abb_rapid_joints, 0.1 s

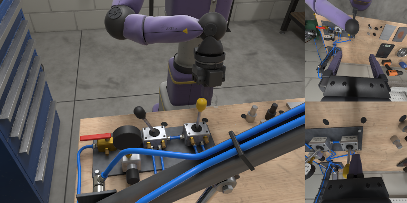R joints 56 29 -66 106 44 -94 60, 380 -66 998, 31 -1 -95, -8 100 -3, 0. L joints 130 -10 -90 35 -61 115 -129, 359 -44 1326, 0 0 -100, 0 100 0, 68. Torso joints 478. Camera 826 -272 1445, -71 11 -69, 14 99 1
T_ROB_R: MoveAbsJ [56.1,28.9,-66.4,105.8,43.8,-94.4,59.9], vmax, fine, tool0;
T_ROB_R: g_MoveTo 0.0;
T_ROB_L: MoveAbsJ [129.6,-10.0,-90.5,34.9,-61.4,115.2,-128.7], vmax, fine, tool0;
T_ROB_L: g_MoveTo 68.0;
Set_torso [477.9];

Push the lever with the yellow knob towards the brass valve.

T_ROB_R: MoveAbsJ [57.7,26.0,-66.3,100.0,43.9,-93.0,57.5], vmax, fine, tool0;
T_ROB_L: MoveAbsJ [129.6,-10.1,-90.5,35.0,-61.4,115.2,-128.6], vmax, fine, tool0;
